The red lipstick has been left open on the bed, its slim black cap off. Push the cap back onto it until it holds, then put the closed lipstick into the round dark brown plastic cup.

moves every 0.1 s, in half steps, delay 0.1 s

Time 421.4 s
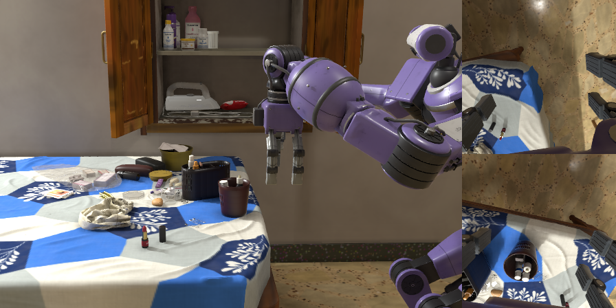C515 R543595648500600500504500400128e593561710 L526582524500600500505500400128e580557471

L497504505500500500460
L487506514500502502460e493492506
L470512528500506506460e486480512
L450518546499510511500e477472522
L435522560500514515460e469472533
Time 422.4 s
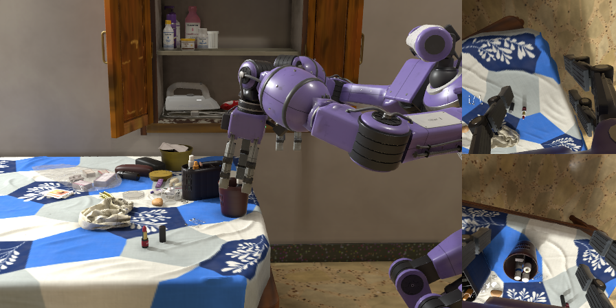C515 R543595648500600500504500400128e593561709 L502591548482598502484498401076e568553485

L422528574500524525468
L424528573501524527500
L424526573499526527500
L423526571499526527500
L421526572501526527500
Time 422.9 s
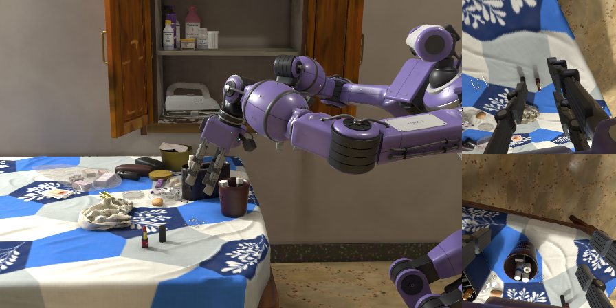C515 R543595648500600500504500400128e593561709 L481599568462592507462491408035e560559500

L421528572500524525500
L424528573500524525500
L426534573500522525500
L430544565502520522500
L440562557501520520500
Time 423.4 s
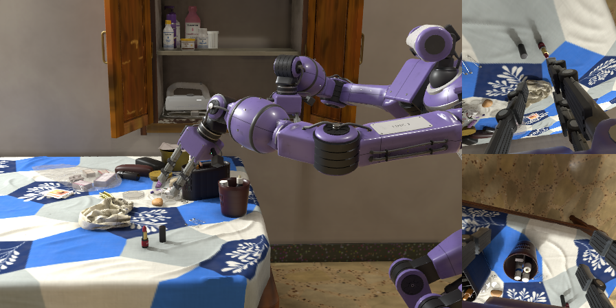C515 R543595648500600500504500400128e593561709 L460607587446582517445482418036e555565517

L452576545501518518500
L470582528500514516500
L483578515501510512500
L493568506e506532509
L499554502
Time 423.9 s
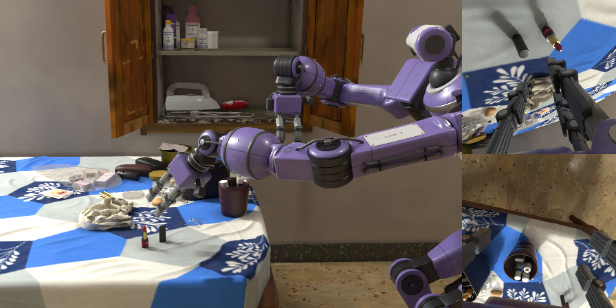C515 R543595648500600500504500400128e593561710 L451627596439575525438474426036e556576529

L500538500
L500524500
L500510498
L502504500
hold
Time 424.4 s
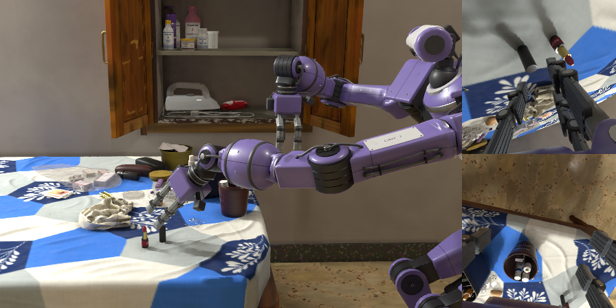C515 R543595648500600500504500400128e593562710 L451634596438575526438474426036e556580531

hold
L498512500
L499522502
L499526504
L500524502
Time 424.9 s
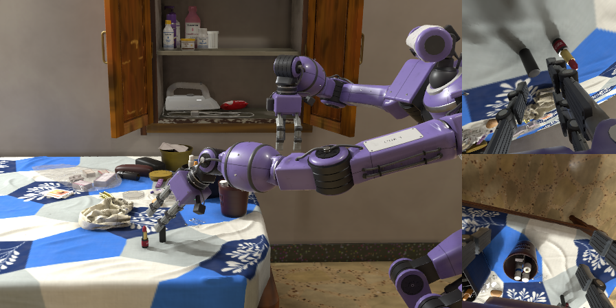C515 R542595648500600500504500400128e593562710 L451637597439575526438474426036e557581532

L500518500
L500512498
L500506500
hold
hold
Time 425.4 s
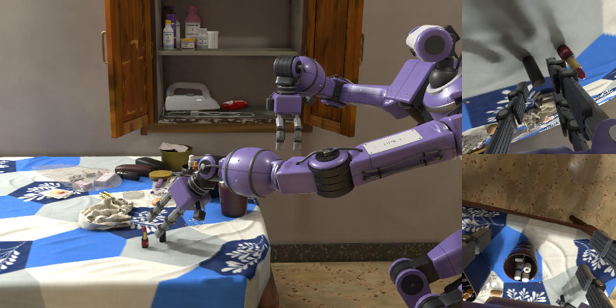C515 R543595648500600500504500400128e593562710 L451641597439575526438474426036e557583533

L500500500500500500464
hold
hold
hold
hold
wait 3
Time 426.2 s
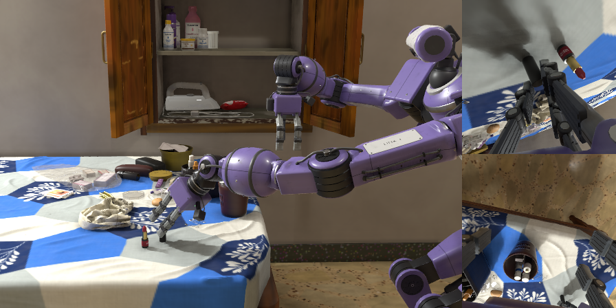C515 R543595648500600500504500400128e593562710 L451641597439575526438474426016e557583533

hold
hold
L500482500
L500462500
L495436497
L490422492
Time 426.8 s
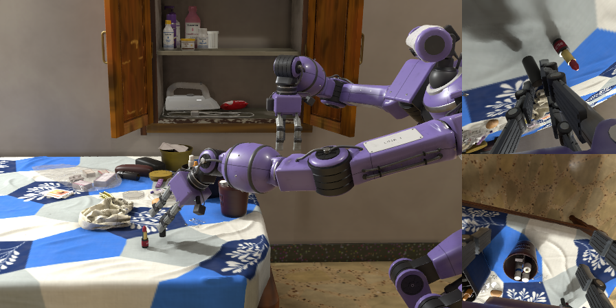C515 R543595648500600500504500400128e593562710 L451635597438575526438474426016e557582532

L478424479
L464440466
L456472458
L460500463
L473516476
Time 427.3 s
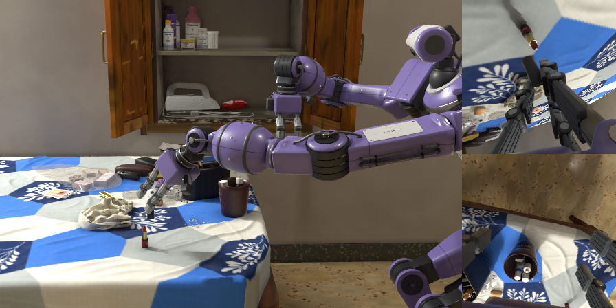C515 R543595648500600500504500400128e593561710 L442621589439575526437475426016e554573532

L487518489
L495512495
hold
hold
L500510500
L500518500
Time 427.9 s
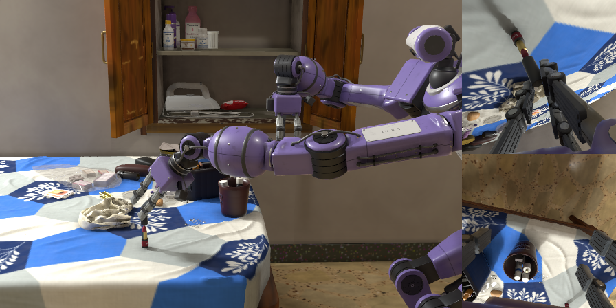C515 R542595648500600500504500400128e593562709 L440624586438575526438474426016e554573536

L500518500
L500510500
L500506500
hold
hold
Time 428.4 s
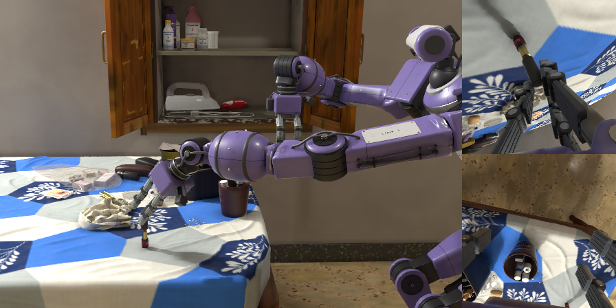C515 R543595648500600500504500400128e593562710 L440627587438575526438474426016e555575537

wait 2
L500502498
L500506498
L500510500
L500510500
L500510500
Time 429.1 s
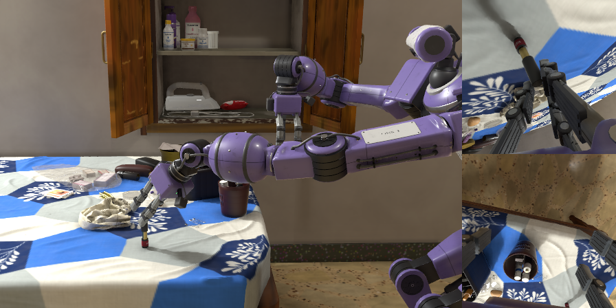C515 R543595648500600500504500400128e593562710 L440629586439575526438474426016e555575538

L500510500
L500512502
L500510502
L500510500
L500510498
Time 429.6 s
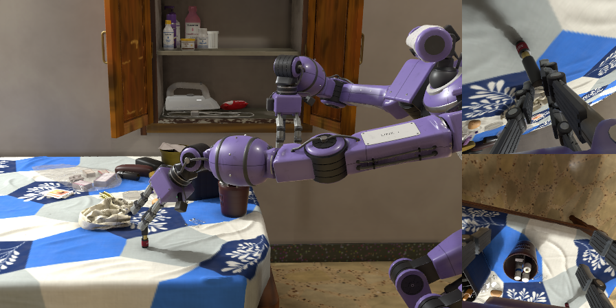C515 R543595648500600500504500400128e593562710 L440631587438575526438474426016e555576539

L500512500
L500510500
L500510500
L500510500
L500510500
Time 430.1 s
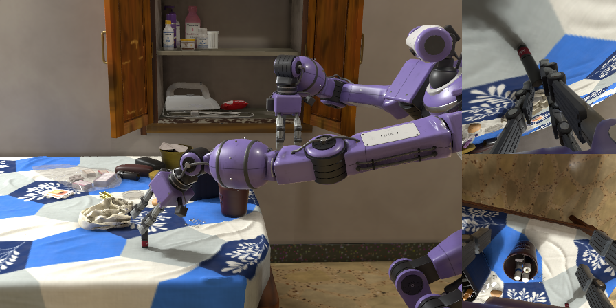C515 R543595648500600500504500400128e593562710 L440634586438574526438474426016e556577540

L500516500
L500520500
L502520500
L500502500
L500502498
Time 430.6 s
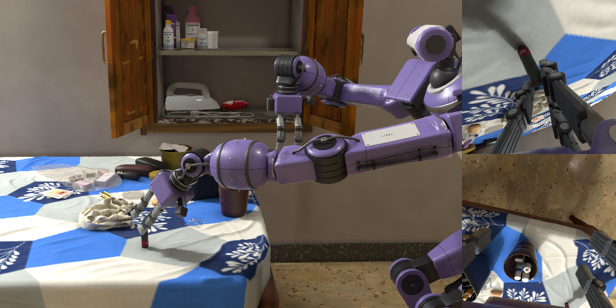C515 R543595648500600500504500400128e593562710 L440634587438574526438474426016e556577541

L500502500500500500500
hold
hold
hold
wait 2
Le503514505
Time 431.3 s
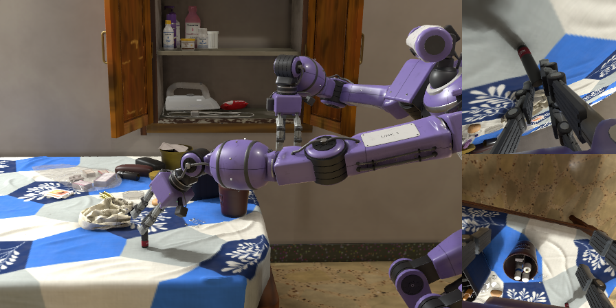C515 R543595648500600500504500400128e593562710 L440634587438574526438474426016e556578540

hold
L500502500e506516509
L500496500e506512507
L502480500e501504496
L504460509500502500500e498496484
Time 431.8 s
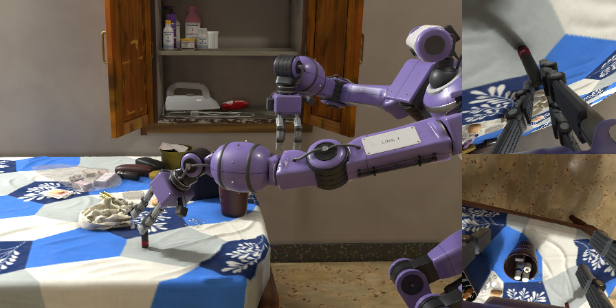C515 R543595648500600500504500400128e593561710 L440634586438574526438474426016e557581542

L515442527500512500500e496492478
L527438549500520500500
L538448569500528502500
L545462579502532501500
L545468579502534501500
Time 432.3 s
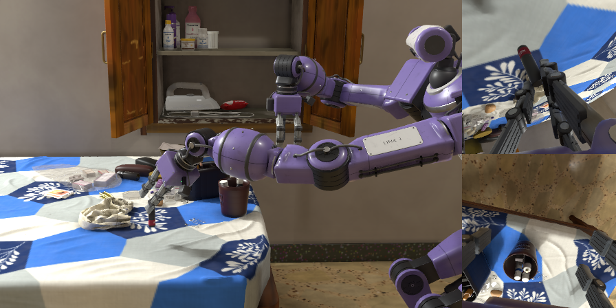C515 R543595648500600500504500400128e593561710 L445621596442574533429473435016e556580537

L543470578502536500500
L542470576500536500500
L541470572500536502500
L540472568502536501500
L540474566502536501500
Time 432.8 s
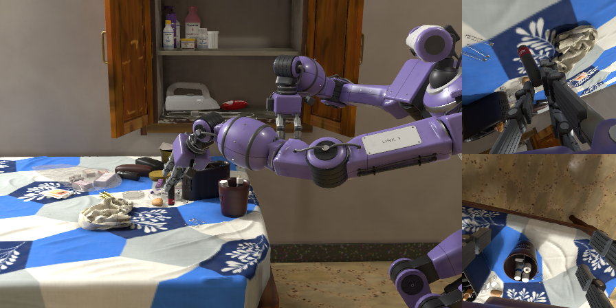C515 R543595648500600500504500400128e593562709 L457612617455573551412472461016e556579541

L540474568500534502500
L540474568500534500500
L542472568500536500500
L548474566500536502500
L554476565502534501500
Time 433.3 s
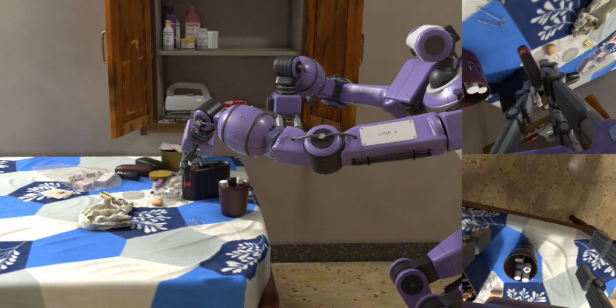C515 R543595648500600500504500400128e593562709 L469605635474572564404472492016e556573552

L563480562502534500500
L575484557500534500500
L581486551500532502500
L587492540500528502500
L582502529502522500500
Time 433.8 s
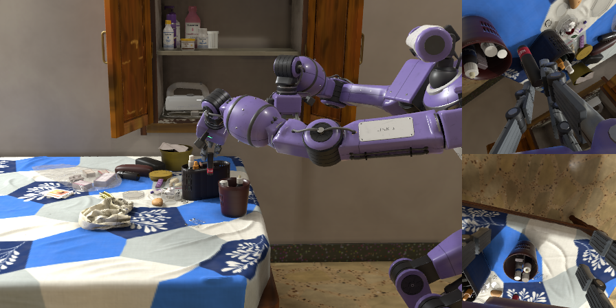C515 R543595648500600500504500400128e593562709 L487600652494571570407470522016e557572559

L569508521501514498500
L549514514
L527518508
L511516501
L502510501500500500500
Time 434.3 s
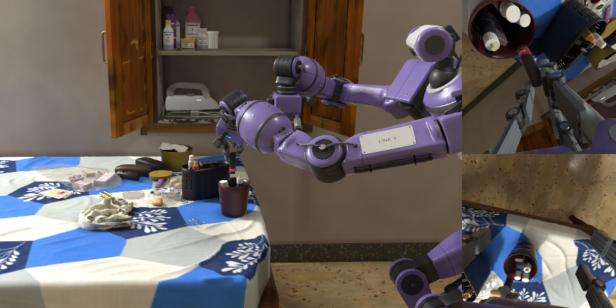C515 R543595648500600500504500400128e593562710 L503602657501571570410470532016e559582556

hold
L500500500
hold
L500506502498502500500
L502520508496504501500
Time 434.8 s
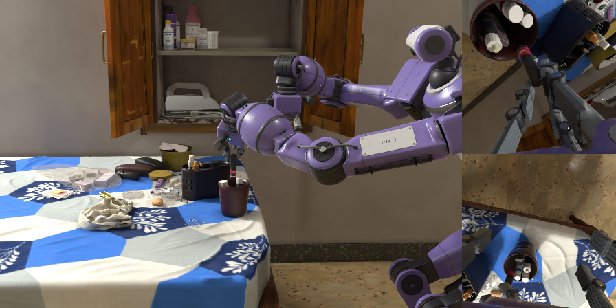C515 R543595648500600500504500400128e593562710 L504603657501571570410470532016e559582556

L505534511492508502500
L504544509490510502500
L503548503490510502500
L500544500492508502500
L500536500
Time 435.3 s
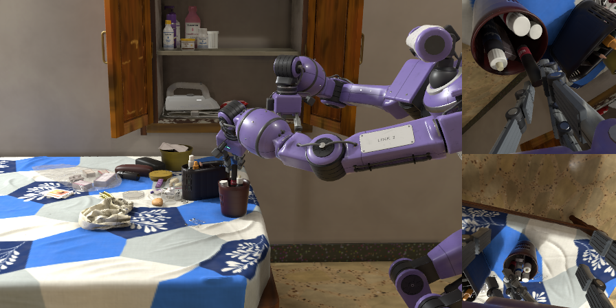C515 R543595648500600500504500400128e593562709 L504614659506576565414471542016e560582561

L500526500
L500520498499500502500
L500516500
L500514502
L500514500
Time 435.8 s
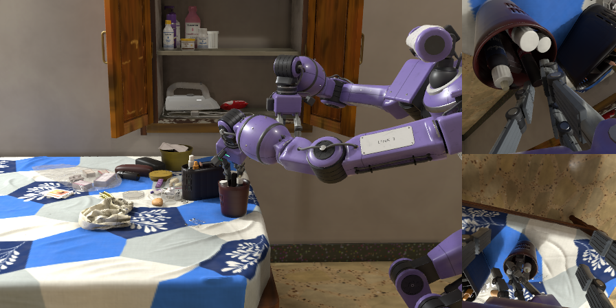C515 R543595648500600500504500400128e593562710 L504620659506577563415471543016e561583562

L500510500
L500506500
hold
hold
L500500500500500498514
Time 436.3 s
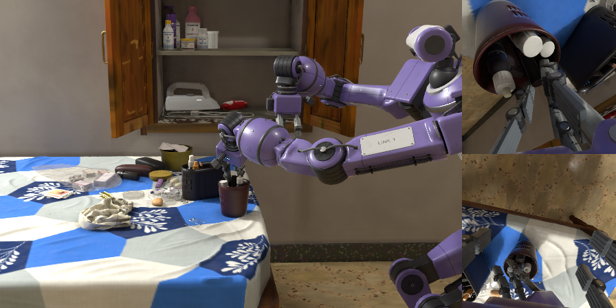C515 R543595648500600500504500400128e593562710 L504622659506577563415471543016e562584562

L500500500500500498507
hold
hold
hold
hold
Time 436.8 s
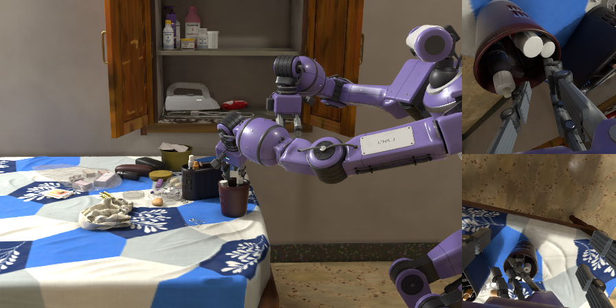C515 R543595648500600500504500400128e593562710 L504622659506577563414472543031e562584563

hold
hold
L500498500
L500492500
L500482500
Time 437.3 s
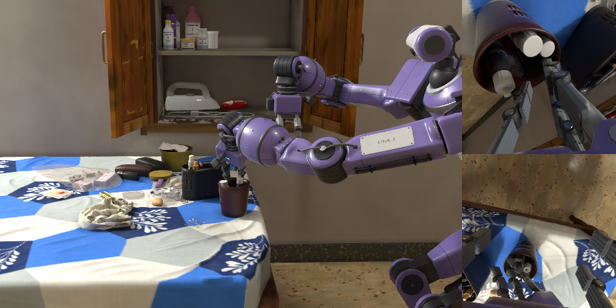C515 R543595648500600500504500400128e593562710 L504622659506577563414472543023e562584563

L500468500
L500458498500500500540
L496446491502498500540
L489440482506494499540e487482472
L481444466508486498540
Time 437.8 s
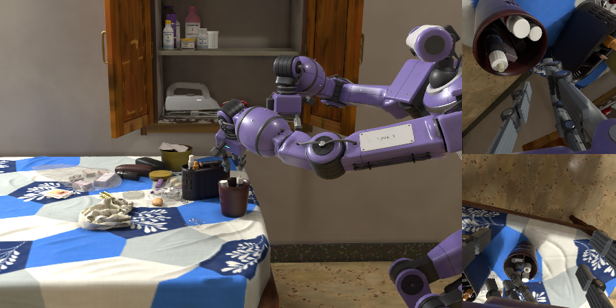C515 R543595648500600500504500400128e593562710 L504611658506576564414471542033e560581561

L475454453511482495540
L475466449511482495540
L475476453511484495540
L480482462509488496535
L484486469505492497500
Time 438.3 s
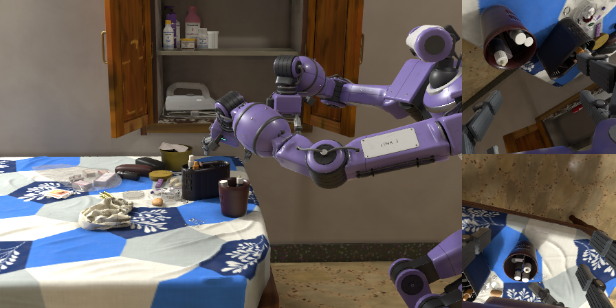C515 R543595648500600500504500400128e593561710 L497600646497570571407471525121e558582548

L488488478504496499500
L492492485502498500500
hold
hold
L500500500
